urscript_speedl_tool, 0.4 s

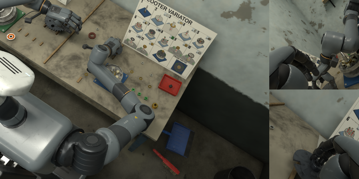R 53 1065 676, 11 97 20, 50 -23 83, 49, tips 17 17 123, 27 82 125, 6 83 124, -14 43 56. L -135 920 668, 52 84 -13, -82 54 21, 31, tips 17 -23 123, 26 -70 124, 6 -71 125, -15 -71 121. Base. Camera 1106, 16 91 38, 99 -17 0

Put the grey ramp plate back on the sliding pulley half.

speedl(in_tool([-0.007, 0.010, -0.090, -0.26, 0.10, 0.02]), a=5) # right
rq_move(162) # right
set_thumb([0.000, 0.000, 0.000]) # right
set_index([0.000, 0.000, 0.000]) # right
set_middle([0.000, 0.000, 0.000]) # right
set_ring([0.000, 0.000, 0.000]) # right
speedl(in_tool([0.000, 0.000, 0.000, 0.00, 0.00, 0.00]), a=5) # left
rq_move(173) # left
set_thumb([0.000, 0.000, 0.000]) # left
set_index([0.000, 0.000, 0.000]) # left
set_middle([0.000, 0.000, 0.000]) # left
set_ring([0.000, 0.000, 0.000]) # left
set_base([0.000, 0.000, 0.000])
